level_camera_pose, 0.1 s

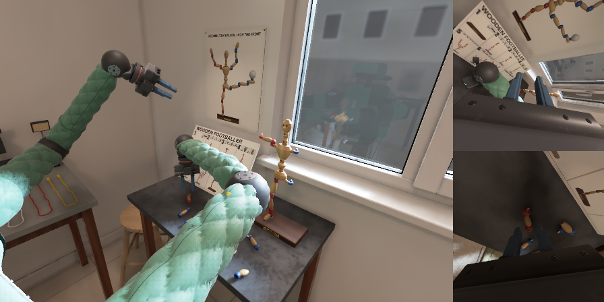R -161 571 883, 6 97 -22, 96 0 27, 29. L -212 143 899, 77 50 40, 62 -72 -30, 27. Camera 630, 1 39 92, 100 -2 0
R460643471506597478596500527029 L447536475577550540562428470027

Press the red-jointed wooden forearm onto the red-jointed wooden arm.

hold
